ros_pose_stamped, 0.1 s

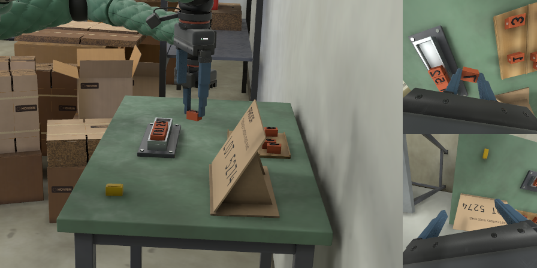R 622 -401 279, 0 0 -100, 0 100 0, 110. L 794 -12 96, 1 0 -100, 58 -81 1, 36. Camera 99 -1664 625, 38 87 -32, 92 -39 4
right_pose: {position: {x: 0.6223, y: -0.4007, z: 0.2789}, orientation: {x: 0.000, y: -1.000, z: -0.001, w: 0.001}}
right_gripper: {position: 0.1100}
left_pose: {position: {x: 0.7939, y: -0.0123, z: 0.0957}, orientation: {x: 0.952, y: 0.307, z: 0.006, w: 0.002}}
left_gripper: {position: 0.0359}

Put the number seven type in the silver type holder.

right_pose: {position: {x: 0.6223, y: -0.4005, z: 0.2790}, orientation: {x: 0.000, y: -1.000, z: 0.000, w: 0.001}}
left_pose: {position: {x: 0.7567, y: 0.0320, z: 0.0964}, orientation: {x: 0.890, y: 0.457, z: 0.001, w: -0.001}}
left_gripper: {position: 0.0258}
